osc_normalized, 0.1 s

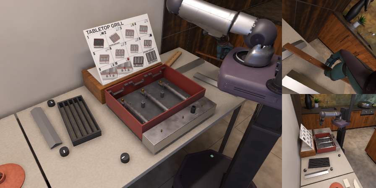R 231 -368 155, 0 -3 -100, -19 -98 3, 14, tips 15 31 125, 23 59 126, 6 60 126, -10 43 56, -22 42 51. Base. Camera 57 907 833, 39 -67 -64, -86 -51 1

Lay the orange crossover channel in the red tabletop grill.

[0.047, 0.081, 0.011, -0.002, 0.000, 0.058, 1.00, 0.000, 0.000, 0.000, 0.000, 0.000, 0.000, 0.000, 0.000, 0.000, 0.000, 0.000, 0.000, 0.000, 0.000, 0.000, 0.000, 0.000, 0.000]
